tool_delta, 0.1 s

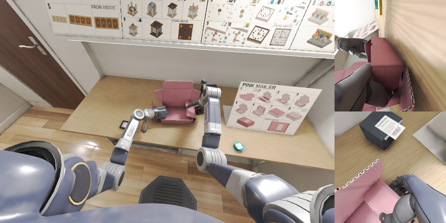R 165 612 479, -65 73 18, 75 60 26, 63, tips 16 12 125, 21 91 125, 4 89 125, -13 86 122, -28 85 109. L -27 668 490, 16 62 77, -99 6 16, 0, tips 15 -43 122, 27 -56 126, 6 -53 124, -11 -43 56, -22 -42 51. Base. Camera 1472, 0 81 59, 100 0 0

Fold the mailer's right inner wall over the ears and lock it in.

R496500487510501501499t500501500i500501501m500502500r500502500l501501501 L508500505500501501500t501466480i493519491m499518489r500500500l501501500
